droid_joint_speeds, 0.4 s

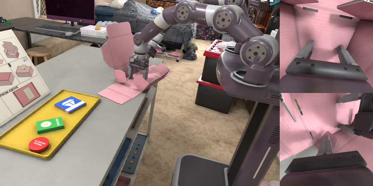R joints 7 31 51 61 56 38 -33, 551 -132 855, 26 48 -84, 25 81 54, 0. L joints -23 58 20 54 0 47 -85, 541 -15 815, 0 0 -100, 95 -30 0, 80. Torso joints 691. Base. Camera 287 979 1283, 20 -86 -47, -96 -27 10

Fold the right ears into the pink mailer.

[0.23, -0.19, 0.22, 0.07, 0.22, 0.17, -0.42, 1.00, 0.00, 0.00, 0.00, 0.00, 0.00, 0.00, 0.00, 0.15, 0.000, 0.000, 0.000, 0.000]
